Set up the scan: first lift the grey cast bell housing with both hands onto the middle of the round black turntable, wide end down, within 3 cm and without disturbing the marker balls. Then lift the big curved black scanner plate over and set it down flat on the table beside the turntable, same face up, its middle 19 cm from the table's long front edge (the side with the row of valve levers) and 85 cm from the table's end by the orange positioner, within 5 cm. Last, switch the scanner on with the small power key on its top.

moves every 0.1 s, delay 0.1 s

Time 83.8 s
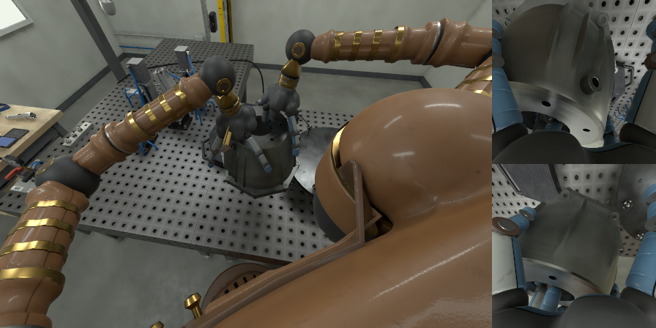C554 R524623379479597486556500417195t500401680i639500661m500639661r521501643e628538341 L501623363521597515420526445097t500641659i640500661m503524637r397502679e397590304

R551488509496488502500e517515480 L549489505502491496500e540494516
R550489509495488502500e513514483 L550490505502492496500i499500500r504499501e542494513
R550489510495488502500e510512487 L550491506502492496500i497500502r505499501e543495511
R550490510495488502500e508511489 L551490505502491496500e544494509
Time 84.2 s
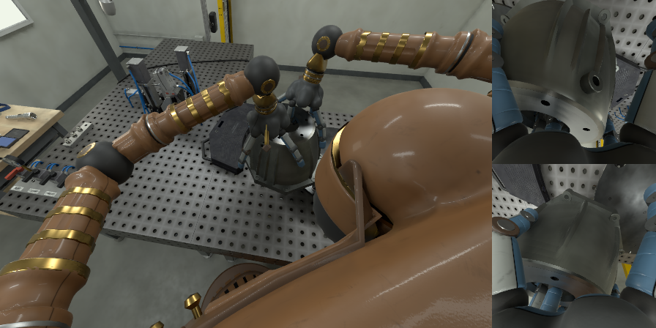C554 R545623384481597483566500425195t500403680i639500661m500639661r521503643e636542329 L524623366519596519428527436096t500641659i640500661m503525636r398502679e417587311

R549489510495488501500e506509492 L551488504503491496500e544492507
R549488509495488501500e504507496 L550488503503491496500e545493505
R548488509495488501500e502505498 L548488503503492495500e545492503
R544489508495489500500e498493502 L544489502503493496500i499499500e541493500
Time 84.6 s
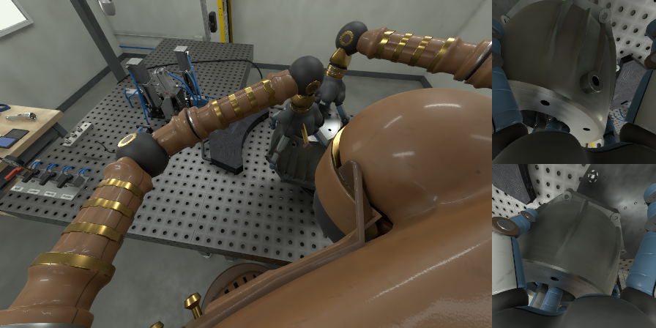C554 R565623390482596481575501434195t500404680i639500661m500639661r521503643e640545321 L548623369517596523438528427097t500641659i639500661m503524636r398503679e438583315

R540489507495490499500e491468506 L538489502503494496500e538493499
R540488507495490499500e486456508 L537489503503494495500i498499501e538492497
R544487509496490500500e486465510 L542488504504492495500e544490495
R549488510496489500500e489480511 L547488504504492496500i499499500e552487491
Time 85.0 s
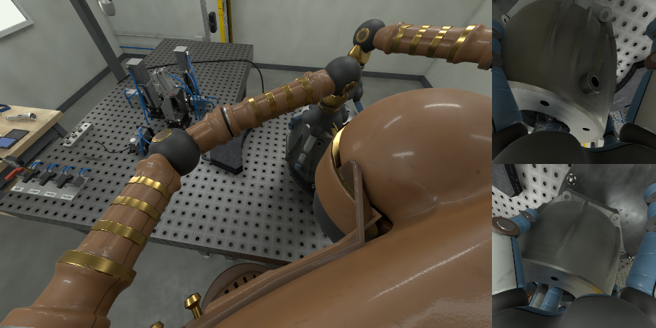C554 R582623394485596479582500443195t500404680i639500661m500639661r521503643e639535317 L567623371515596525446529421097t500641659i639500661m503524636r398503679e458579314

R553488510495489499500e491492514 L551488504504492496500i500498500e556486486
R552491509495489499500e494502516 L549491504504492496500e555487483
R547496507495490499500e496510517 L542496503504493496500e550490480
R537504505495492499500e497516519 L530503501504494496500e539497482
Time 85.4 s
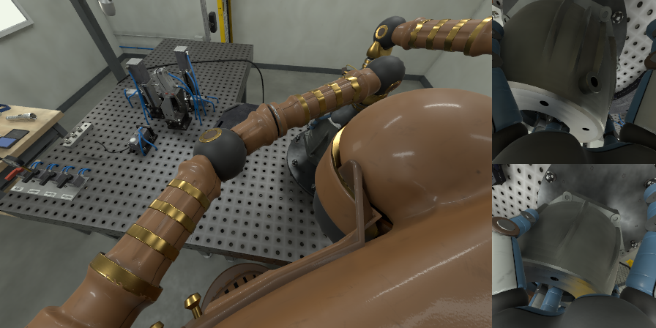C554 R601624399487597477589501454195t500404680i639500661m500639661r521503643e638529316 L589624375512595527456530415098t500641659i639499661m503523637r398503679e484573308

R524513503495494498500e497520522 L517512500504496496500e523506487
R513520502495495498500e496523524 L506520499i500501500e510512492
R505523501e495524525 L498524499504499496500i499501501e500516497
R503523500e495523524 L496524498504499496500i499502501e497519499
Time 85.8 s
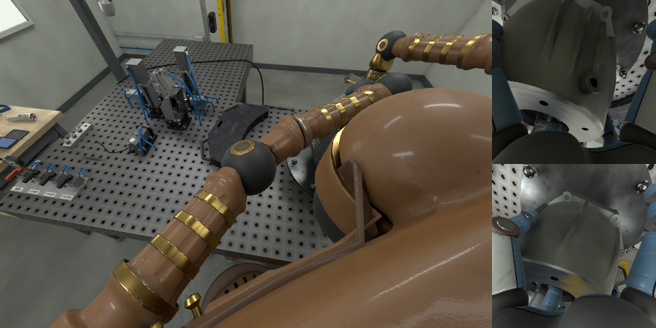C554 R608636401488597477591501458195t500404680i639500661m500639661r521503643e639536317 L597636376511595528460530414099t500641659i640500660m504522638r399502679e498574301

R503520499e494521523 L497521498i498501501e497518498
R505514499e493518522 L498516497e499514498
R505509499e493515522 L498511497i498500501e499510499
R505504499e492512522 L497506497e499508499
